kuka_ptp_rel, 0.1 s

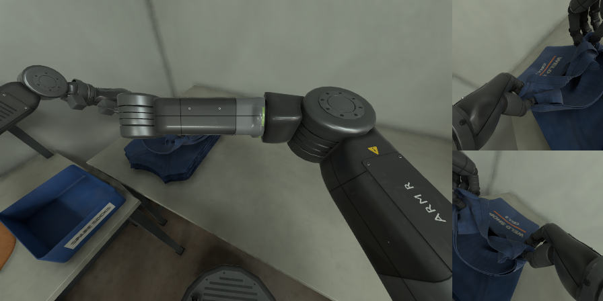R joints 109 -13 -89 82 49 -96 103, 514 187 150, 24 8 -97, 96 -18 22, 2, tips 14 42 123, 22 58 127, 3 59 127, -13 51 122, -28 50 109. L joints 103 71 -83 88 108 -53 -23, 582 369 150, 18 -13 -97, -79 56 -22, 0, tips 21 -46 122, 20 -63 127, 3 -57 125, -13 -52 122, -28 -54 110. Torso joints 183. Base. Head 5 38. Camera 161 11 464, 67 7 -74, 9 -100 -1

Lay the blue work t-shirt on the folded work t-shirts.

R: PTP_REL {A1 0.35, A2 0.00, A3 -0.71, A4 0.01, A5 0.59, A6 0.56, A7 0.50}
R: GRIP(0.0)
L: PTP_REL {A1 -0.12, A2 -0.10, A3 -0.13, A4 -0.09, A5 -0.07, A6 -0.01, A7 0.01}
SET_torso({t1 1.1})
